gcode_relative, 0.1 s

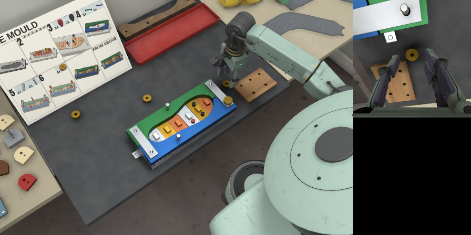R 611 -288 52, 0 0 -100, 98 -20 0, 48. Base. Camera 143 312 1038, 39 -31 -87, -60 -80 2

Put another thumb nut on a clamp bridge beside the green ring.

G91 G1 X-0.8 Y0.7 Z-6.0 A-0.3 B-0.4 C0.5 S48.3
